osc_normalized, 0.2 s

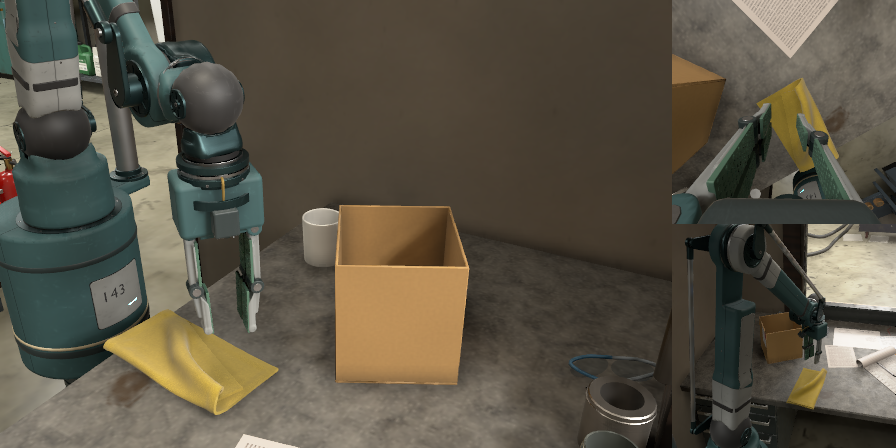R 611 -198 125, -1 0 -100, -61 -79 0, 43. Camera 1116 -763 622, -45 78 -44, 87 50 0

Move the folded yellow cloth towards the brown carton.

[0.116, -0.043, 0.012, -0.001, -0.010, -0.207, 0.51]
